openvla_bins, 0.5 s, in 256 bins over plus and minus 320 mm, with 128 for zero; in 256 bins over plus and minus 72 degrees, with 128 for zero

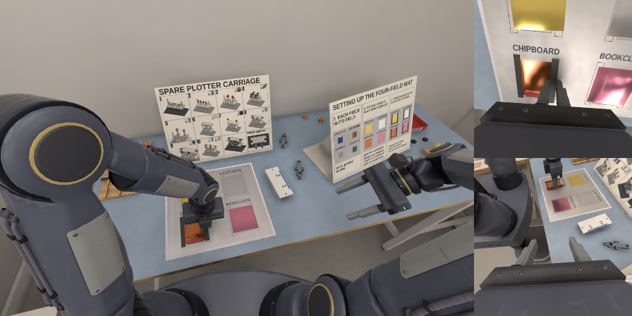R 288 118 547, -73 47 49, -5 -76 65, 65. L -101 212 662, -6 65 76, 97 -13 19, 12. Base. Head -3 50. Camera 664, 0 -64 -77

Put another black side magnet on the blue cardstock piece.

128 128 128 128 128 128 150 128 129 129 129 129 128 21 128 128 128 128 128
